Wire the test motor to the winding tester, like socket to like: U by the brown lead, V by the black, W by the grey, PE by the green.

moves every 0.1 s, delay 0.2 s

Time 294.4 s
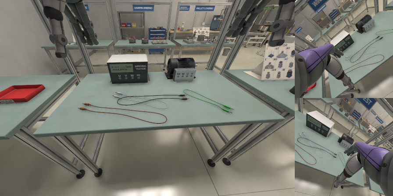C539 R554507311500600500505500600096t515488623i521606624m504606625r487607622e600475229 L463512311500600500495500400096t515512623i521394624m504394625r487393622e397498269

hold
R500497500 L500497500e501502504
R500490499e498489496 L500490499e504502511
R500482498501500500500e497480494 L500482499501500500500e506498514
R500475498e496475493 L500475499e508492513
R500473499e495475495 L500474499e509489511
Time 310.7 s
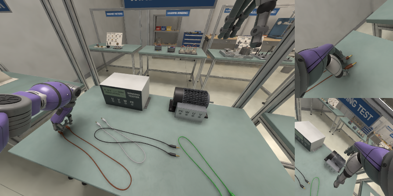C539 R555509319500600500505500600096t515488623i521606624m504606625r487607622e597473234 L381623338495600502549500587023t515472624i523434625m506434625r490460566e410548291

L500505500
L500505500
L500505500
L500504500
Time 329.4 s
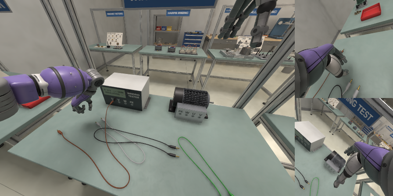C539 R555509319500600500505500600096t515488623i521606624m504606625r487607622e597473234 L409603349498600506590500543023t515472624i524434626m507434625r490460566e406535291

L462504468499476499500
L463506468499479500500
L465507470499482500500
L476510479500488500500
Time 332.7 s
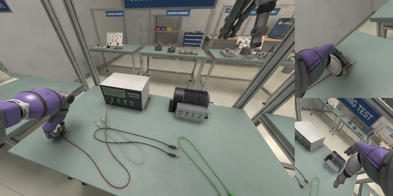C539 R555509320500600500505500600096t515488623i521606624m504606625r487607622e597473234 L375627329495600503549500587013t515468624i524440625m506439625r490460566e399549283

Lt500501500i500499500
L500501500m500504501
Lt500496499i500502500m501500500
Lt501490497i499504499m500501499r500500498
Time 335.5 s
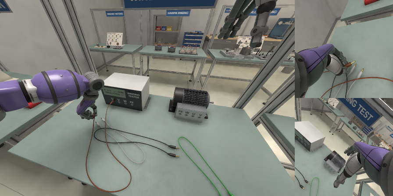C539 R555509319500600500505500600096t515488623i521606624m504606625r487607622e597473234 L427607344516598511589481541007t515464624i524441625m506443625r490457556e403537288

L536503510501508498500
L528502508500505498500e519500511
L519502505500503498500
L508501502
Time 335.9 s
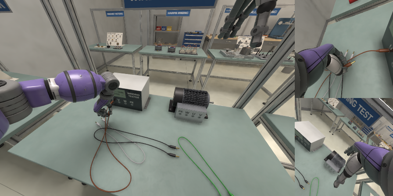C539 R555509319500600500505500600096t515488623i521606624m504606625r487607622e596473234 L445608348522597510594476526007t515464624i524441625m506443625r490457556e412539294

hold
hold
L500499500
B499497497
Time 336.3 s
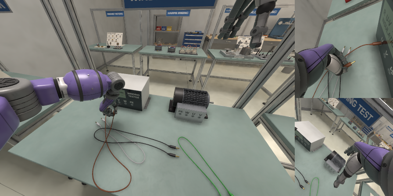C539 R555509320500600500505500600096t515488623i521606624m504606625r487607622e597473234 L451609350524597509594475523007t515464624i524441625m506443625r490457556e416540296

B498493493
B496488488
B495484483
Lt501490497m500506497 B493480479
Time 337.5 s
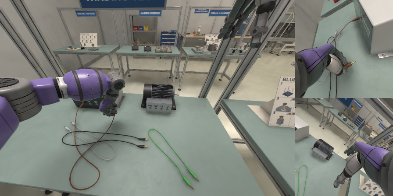C539 R555509320500600500505500600096t515488623i521606624m504606625r487607622e596474234 L451609350524597509594474523007t515464624i524442625m506444624r490457556e416539296

B487465462
B488467465
B489468467
B491471470
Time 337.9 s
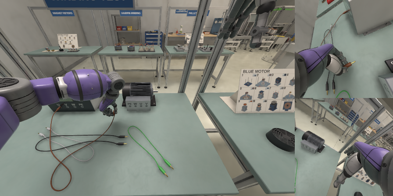C539 R555509320500600500505500600096t515488623i521606624m504606625r487607622e596474234 L450609350524597509594475523007t515464624i524442625m506444624r490457556e415539296

B492475472
B493478476
B494482481
B495486485
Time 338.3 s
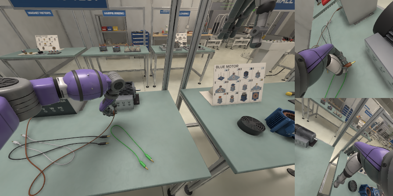C539 R555509320500600500505500600096t515488623i521606624m504606625r487607622e596474234 L450609350524597509594475523007t515464624i524442625m506444624r490457556e415539296

B497491490
B498495495
hold
hold
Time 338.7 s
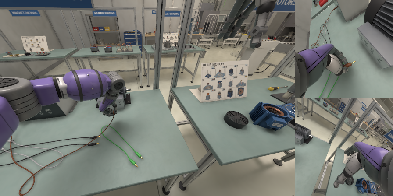C539 R555509320500600500505500600096t515488623i521606624m504606625r487607622e596474234 L450609350524597509594475523007t515464624i524442625m506444624r490457556e415539297

hold
hold
hold
hold
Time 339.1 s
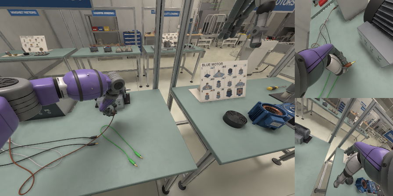C539 R555509320500600500505500600096t515488623i521606624m504606625r487607622e597473234 L451609350524597509594474523007t515464624i524442625m506444624r490457556e416539296

hold
hold
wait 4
L495506507500501500500t502488496i499508497
L490511515501502500500t502486495m500507497
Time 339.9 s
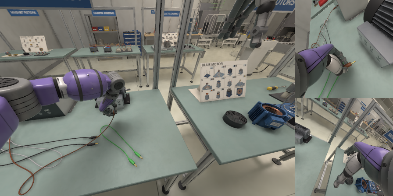C539 R555509320500600500505500600096t515488623i521606624m504606625r487607622e597473234 L451609350524597509594474523007t515464624i524442625m506444624r490457556e416539296

L488514520t502485495i498509497
L487514521501502500500t502484494i498508497
L490512520
L493508517
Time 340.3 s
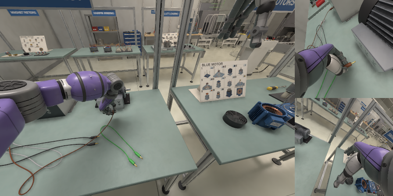C539 R555509320500600500505500600096t515488623i521606624m504606625r487607622e597473234 L446614356524597509594474521006t515464624i524442625m507444625r490457556e418542297

L497503510
hold
L500500500
hold
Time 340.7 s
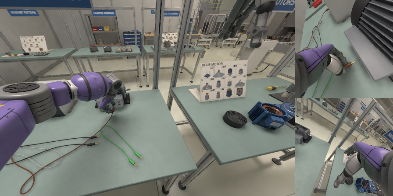C539 R555509320500600500505500600096t515488623i521606624m504606625r487607622e597473234 L444616362525597509594474520006t515464624i523442625m507444625r490457556e422544299

L500500501
L499500504
L498500507
L498500508
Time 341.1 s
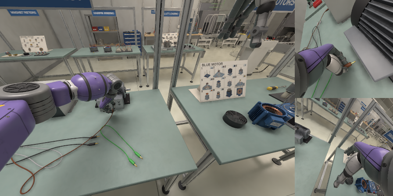C539 R555509320500600500505500600096t515488623i521606624m504606625r487607622e597473234 L444616363524597509594474520006t515464624i523442625m507444625r490457556e422544299

L499500507
L500500505
L499500505
L499500504
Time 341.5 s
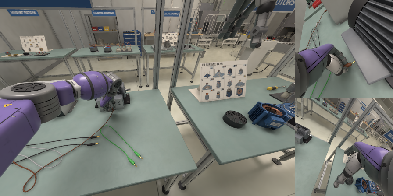C539 R555509320500600500505500600096t515488623i521606624m504606625r487607622e597473234 L443616366525596509594474520006t515464624i523442625m507444625r490457556e425545300

L500499504
L500499505
L499499505
L499500504501500500500
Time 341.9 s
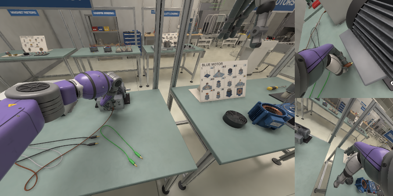C539 R555509320500600500505500600096t515488623i521606624m504606625r487607622e597473234 L443616368525596509594474520006t514463624i523442625m507444625r490457556e427545301

hold
hold
hold
L500500503t503482493i499509497m499508496
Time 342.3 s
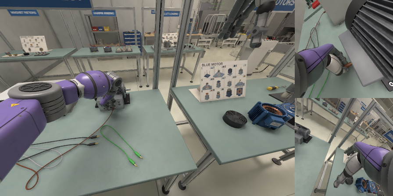C539 R555509320500600500505500600096t515488623i521606624m504606625r487607622e597473234 L443616369525596510594474520006t514463624i523442625m507444625r490457556e428545301

L500499505t503481493i498510497
L501499507t503480493m499509496
L501499508
L500499508i499511496
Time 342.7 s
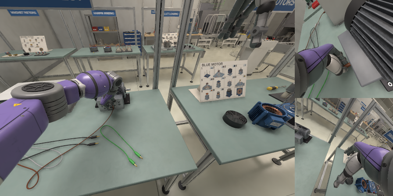C539 R555509320500600500505500600096t515488623i521606624m504606625r487607622e597473234 L443616370525596509594474520005t514463624i523442625m506444625r490457556e430545301

L500499509
L501499510
L501499509
L502499507
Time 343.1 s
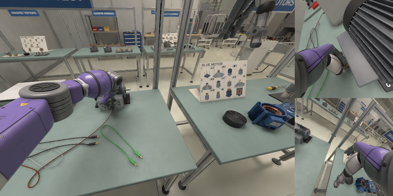C539 R555509320500600500505500600096t515488623i521606624m504606625r487607622e597474234 L443616372524597509594474521005t513462624i524441626m506443625r490457556e433546303

hold
hold
hold
L501499504
L500500500
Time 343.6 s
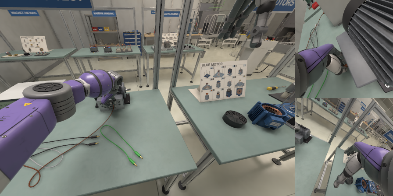C539 R555509320500600500505500600096t515488623i521606624m504606625r487607622e597474234 L443616372524597509594474521005t513462624i524441626m505443625r490457556e435546303

L500500498
L500500497
hold
Lt503480492i497512496m500510495
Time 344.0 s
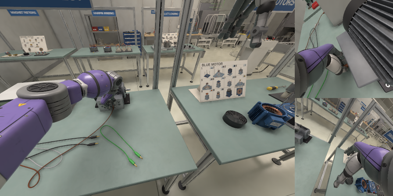C539 R555509320500600500505500600096t515488623i521606624m504606625r487607622e597473234 L442616371524597510594474520005t514462624i524441626m506443625r490457556e431546302

hold
hold
L500499498t502482493i498510496m499509496
Lt501493497i499503498m499502498r500501504
L499498499t500505500i500496499m500494500r500503507
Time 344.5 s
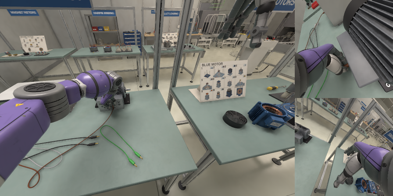C539 R555509320500600500505500600096t515488623i521606624m504606625r487607622e597473234 L442616370524596510594474520005t515462624i524441626m507443625r490457556e430546301

L499495498t500509500i500493500m500491500r500501506
L498489495t500510501i500493500m500491501r500501506e492490499
L498485492500502500500m499495501r500500504e485487497
L500480483500509502500t500502500i500499500e473484492
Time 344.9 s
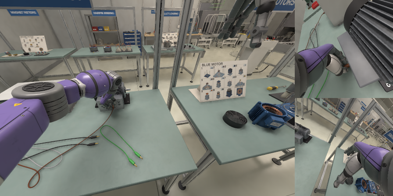C539 R555509320500600500505500600096t515488623i521606624m504606625r487607622e597473234 L442615370524596510594474520013t515466624i523438625m507439625r490460562e430545301

L501479473499517503500
L495482468499524504500
L489490467500528504500
L485495469500529504500
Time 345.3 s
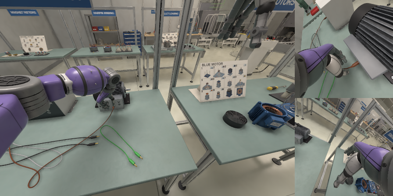C539 R555509320500600500505500600096t515488623i521606624m504606625r487607622e597473234 L442607362523597507597477507023t515472624i523434625m506434626r490460566e418538298

L483498470500530505500
L482500471501531504500e464493468
L482501472502531504500e465494464
L481501473503531504500e467498461
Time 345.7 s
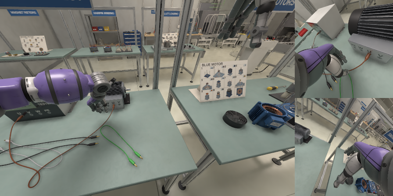C539 R555509320500600500505500600096t515488623i521606624m504606625r487607622e597474234 L436604348517599499592484464023t515472624i523434625m506434626r490460566e401535286

L480503472503530504500
L480504471503530503500
L479503471504530502500
L478506471504527501500
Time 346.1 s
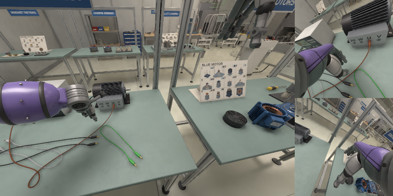C539 R555509320500600500505500600096t515488623i521606624m504606625r487607622e597474234 L427605336509600497566492425023t515472624i523434625m506434626r490460566e386533269

L479508472503524501500
L485510479503518501500
L491512488502511500500
L496510495501506500500
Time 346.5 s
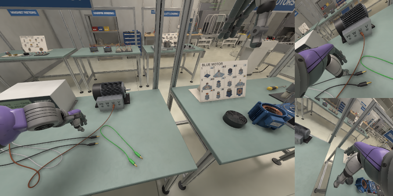C539 R555509320500600500505500600096t515488623i521606624m504606625r487607622e597474234 L418607323505600500529498404023t515472624i523434625m506434626r490460566e376536244

L498506499500503500500
L499503500
hold
hold
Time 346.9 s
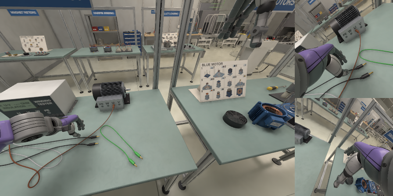C539 R555509319500600500505500600096t515488623i521606624m504606625r487607622e597473234 L415611320505600501518500402023t515472624i523434625m506434626r490460566e374537238

hold
hold
L508506502
L516512504
L519516505500499499500
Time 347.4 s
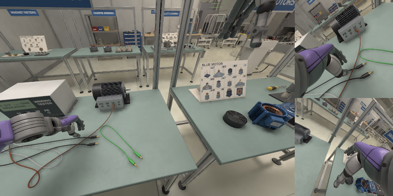C539 R555509319500600500505500600096t515488623i521606624m504606625r487607622e597473234 L415612320505600501518500402023t515472624i523434625m506434626r490460566e374537238

L520519506
L518521505
L516523504e508504525
L508520502
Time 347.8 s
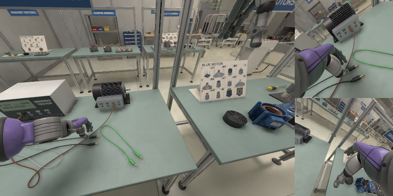C539 R555509319500600500505500600096t515488623i521606624m504606625r487607622e597473234 L424619322506600501519500402023t515472624i523434625m506434626r490460566e376538248

L502516501
L496509499
L492503498
L489502497m501500500
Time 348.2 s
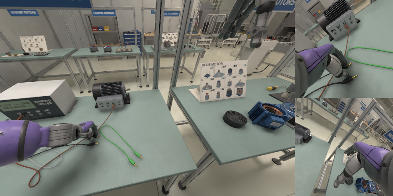C539 R555509320500600500505500600096t515488623i521606624m504606625r487607622e597473234 L427627324505600501518500402023t515472624i523434625m506434625r490460566e379540256

L488502497
L491502497m500501500
L494502498
Lm498504499
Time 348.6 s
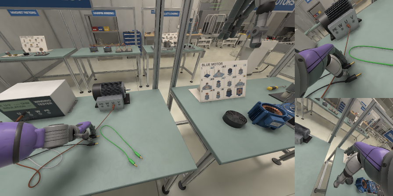C539 R555509320500600500505500600096t515488623i521606624m504606625r487607622e596473234 L423627323506600502518501402024t515472624i523434625m508432626r490460566e378540253

hold
Lm498505499
hold
Lm499506499
hold
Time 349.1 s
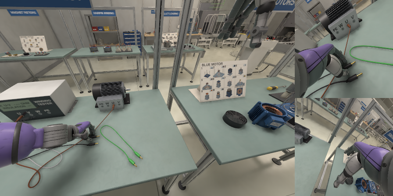C539 R555509320500600500505500600096t515488623i521606624m504606625r487607622e596473234 L423627323506600502518501402024t515472624i523434625m507432626r490460566e378540252

Lm499507498
L497503497m499508498
Lt500498500i500502500m499505498
L497502497t500496500i500504500m499503499
Li500505500m500502499
Lt500497500i500505500m500502499
Lt500497500i500505500m499502499
Lt500497500i500505500m499502499
Lt500497500i500505500m499501500
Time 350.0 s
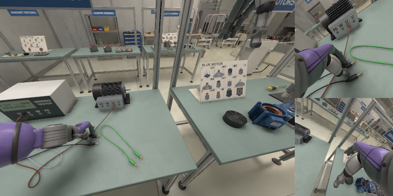C539 R555509320500600500505500600096t515488623i521606624m504606625r487607622e596473234 L423627323506600502518501402018t515468624i524439625m507431626r490460566e378540252

Lt500501500i500501500
Lt500495499i499503499m499505499r500500499
Lt501490497i499506498m499508498r500500497
Lt501487496i499507497m499509497
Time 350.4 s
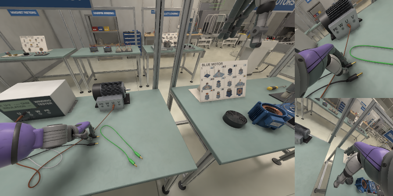C539 R555509320500600500505500600096t515488623i521606624m504606625r487607622e596473234 L423627323506600502518501402016t515467624i524443626m507429626r490460566e378540252

Lr500500497
Lm500503499r500500497
hold
Lr500500497
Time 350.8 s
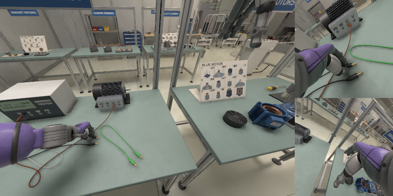C539 R555509320500600500505500600096t515488623i521606624m504606625r487607622e597473234 L422627323506600501518500402007t514463623i524443625m506438623r490460563e378540252

L500499500
L505493501i498508498r500499497
L510484502500498500500
L510475502500490500500
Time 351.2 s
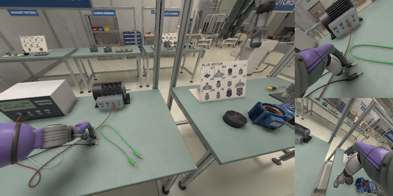C539 R555509320500600500505500600096t515488623i521606624m504606625r487607622e597473234 L422627322506600501519500402007t513462623i524443625m506438623r490460560e378540252

L507468502500482500500t503491497i498508497m500501500r500499498
L508465504500476500500
L511469506499472500500
L516476512499470501500e521493544
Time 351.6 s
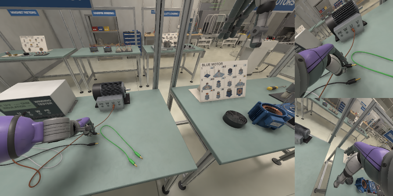C539 R555509320500600500505500600096t515488623i521606624m504606625r487607622e597473234 L426617323506600502533500406006t513462623i524443626m506438623r490458557e378538254

L521484516499469501500e530494553
L524491519500469501500e537498554
L525496519500468500500e541503550
L525500519500469500500e543506544
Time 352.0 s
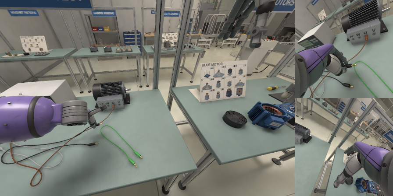C539 R555509320500600500505500600096t515488623i521606624m504606625r487607622e597473234 L433606328504600504570500429006t513462623i524443626m506438623r490458556e386536270

L525502519499469500500e544508539
L525503520499470501500e545510533
L526504521500471501500e546511528
L528505522500471500500t505491497i498508497r500499500e549508525
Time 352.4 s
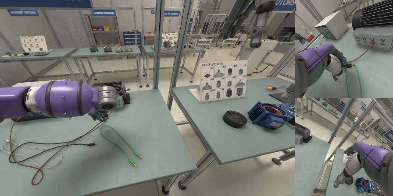C539 R555509319500600500505500600096t515488623i521606624m504606625r487607622e597473234 L443606336502600505595499470006t513462623i524443626m506438623r490458556e405538289

L527506520500475500500e548503521
L524504519501481500500e542501516
L517503515501487500500
L509501508501493500500
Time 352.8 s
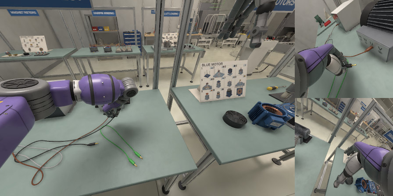C539 R555509320500600500505500600096t515488623i521606624m504606625r487607622e597473234 L455608345500600504599500512006t513462623i524443626m506438623r490457556e426541300

L502500503
L500500501
L500500500500500500500
hold
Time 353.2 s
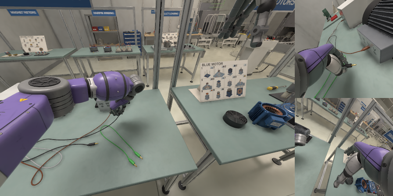C539 R555509319500600500505500600096t515488623i521606624m504606625r487607622e597473234 L460608349499600505597500525006t513462623i524443626m506438623r490457556e434542303

hold
B502503504
B504506508
B504506508
hold
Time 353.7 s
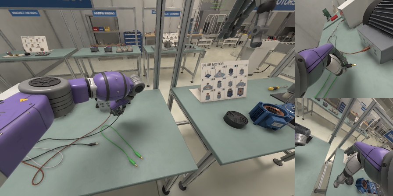C539 R555509319500600500505500600096t515488623i521606624m504606625r487607622e597474234 L460608350499600505597500525006t513462623i524443626m506438623r490457556e435542303

hold
hold
hold
hold
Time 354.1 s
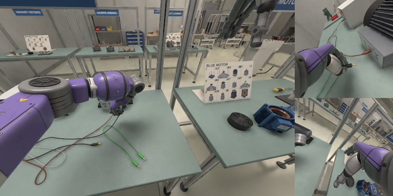C539 R555509319500600500505500600096t515488623i521606624m504606625r487607622e596473234 L460608349499600505597500525006t513462623i524443626m506438623r490457556e434542303

hold
hold
hold
hold
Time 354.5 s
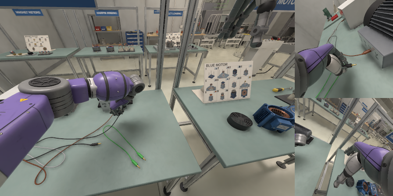C539 R555509319500600500505500600096t515488623i521606624m504606625r487607622e597473234 L460608349499600505597500525006t513462623i524443626m506438623r490457556e435542303

hold
hold
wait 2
L501508496
L501516493
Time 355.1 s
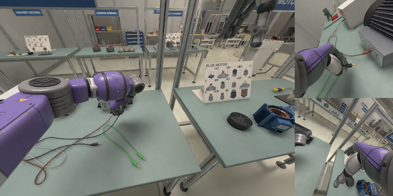C539 R555509319500600500505500600096t515488623i521606624m504606625r487607622e597473234 L460608349499600505597500525006t513462623i524443626m506438623r490457556e434542303

L501520492
L501521491
L502522492
L501521494
